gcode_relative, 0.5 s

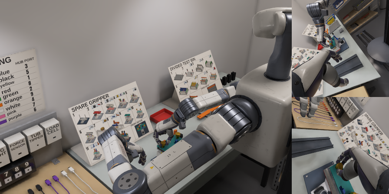R 478 61 126, 0 0 -100, 81 59 0, 15, tips 11 29 123, 25 58 125, 2 61 125, -10 43 56, -22 42 51. L 415 297 168, 0 0 -100, -8 100 0, 67, tips 15 -6 124, 24 -88 126, 7 -88 126, -10 -40 66, -22 -39 59. Base. Camera -325 947 1059, 63 -60 -50, -69 -72 0

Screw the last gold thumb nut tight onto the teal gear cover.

T1 G91 G1 X0.0 Y0.0 Z0.0 A0.0 B0.0 C0.0 S36.8
T1 M100 (thumb) -3.4 -27.0 5.2
T1 M100 (index) 3.1 23.2 3.4
T1 M100 (middle) 0.2 21.3 5.2
T1 M100 (ring) 0.5 -1.5 4.5
T1 M100 (little) 0.4 -3.1 2.4
T2 G91 G1 X0.0 Y0.0 Z0.0 A0.0 B0.0 C0.0 S67.3
